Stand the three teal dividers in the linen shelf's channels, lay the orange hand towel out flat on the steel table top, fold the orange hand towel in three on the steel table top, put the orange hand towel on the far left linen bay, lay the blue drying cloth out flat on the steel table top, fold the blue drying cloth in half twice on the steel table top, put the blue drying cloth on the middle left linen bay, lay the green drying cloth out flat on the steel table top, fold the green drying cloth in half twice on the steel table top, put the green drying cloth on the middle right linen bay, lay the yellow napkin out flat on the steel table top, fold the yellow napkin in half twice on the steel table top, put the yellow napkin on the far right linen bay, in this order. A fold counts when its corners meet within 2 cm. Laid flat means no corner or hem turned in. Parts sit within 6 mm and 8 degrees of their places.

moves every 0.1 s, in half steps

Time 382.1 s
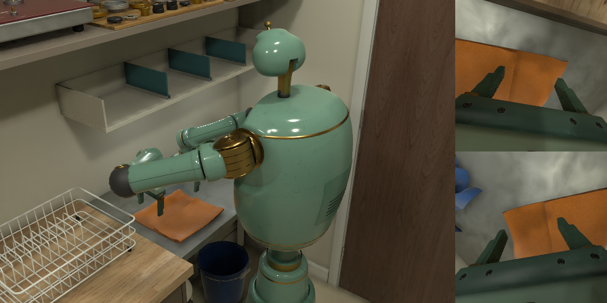C529 R458746632493600505579509439090e525685662 L427746594493600506422491562090e426669522

R533510459491500488505 L550512477489500488505
R529514460491500488500 L547516482491500488500
R525516463493500489497 L542518487491500490500
R517514471494500493500 L535516491494500493497
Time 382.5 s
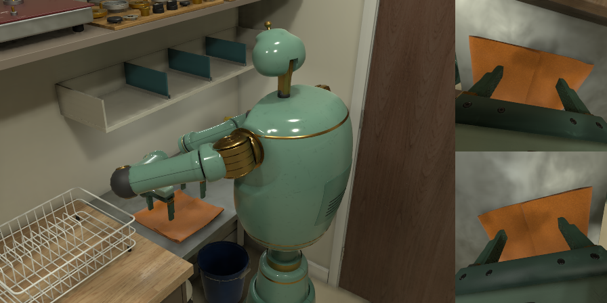C529 R463749623501600500579499439092e525687661 L437750590501600499421501562095e426671522

R511510479495500495500 L525512494497500495500
R507506488 L514506497
hold
hold
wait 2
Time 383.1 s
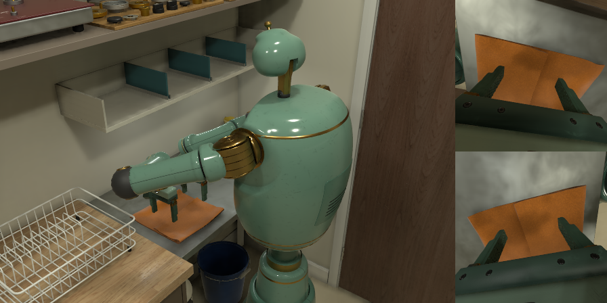C529 R465750621503600498579497439092e525688660 L439751590503600498421503562092e427672523

hold
R501504498 L503504497
R505508497 L505508495
R507514494 L504512493
R509518494500500500503 L507516494498500500503
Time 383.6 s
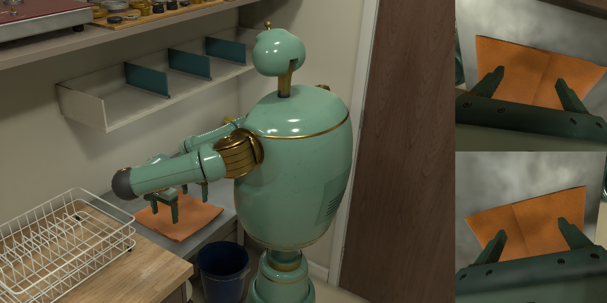C529 R465752621503600498579496439092e525689659 L440753589503600498421503562092e427673523

R509522494 L507520494
R509526494500500498497 L507522494500500498496
R505528495 L507524494
R501528498 L503526497
